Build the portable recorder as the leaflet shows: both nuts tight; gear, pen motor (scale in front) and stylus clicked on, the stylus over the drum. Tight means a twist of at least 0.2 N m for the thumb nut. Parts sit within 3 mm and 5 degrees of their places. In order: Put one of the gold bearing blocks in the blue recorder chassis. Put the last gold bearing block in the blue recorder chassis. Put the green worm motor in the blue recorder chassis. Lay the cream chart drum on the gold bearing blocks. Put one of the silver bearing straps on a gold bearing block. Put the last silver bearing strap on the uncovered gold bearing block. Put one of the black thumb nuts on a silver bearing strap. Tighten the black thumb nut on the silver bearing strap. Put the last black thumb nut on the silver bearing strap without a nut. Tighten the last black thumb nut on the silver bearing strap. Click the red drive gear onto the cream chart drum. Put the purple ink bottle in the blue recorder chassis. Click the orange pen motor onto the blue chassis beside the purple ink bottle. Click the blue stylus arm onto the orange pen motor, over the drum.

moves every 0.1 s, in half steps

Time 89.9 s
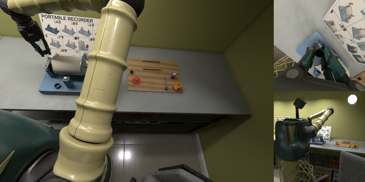C559 R386638386500600500584500554023e495545349

R498526500500498500500
R500512500
hold
hold
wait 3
R500502498
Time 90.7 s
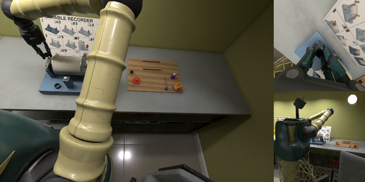C559 R386642386500600500584500555023e495547350

R500506498
R500508498
R500508500
R500508500
R500510500
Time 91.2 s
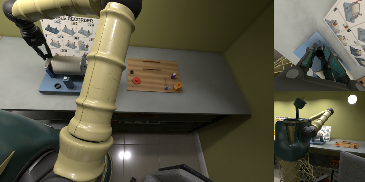C559 R386644386500600500584500555023e494547350

R500510498
R500508500
R498508500
R498508500
R500506500
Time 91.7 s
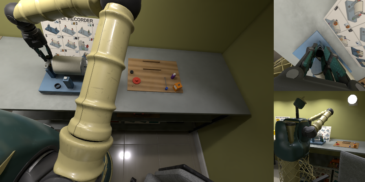C559 R386646386500600500584500555023e494548351

hold
R500502500
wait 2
R500502500500546500500e493486493
R500502500500590500500
R500504500500608500500e472452479
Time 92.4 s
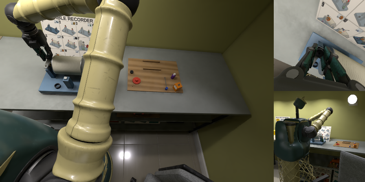C559 R386646386500600500599500515023e492545349

R500504500500612500500
R500504500500614500500e463446474
R500504500500616498500
R500504500500616498500e453446469
R500504500500618498500
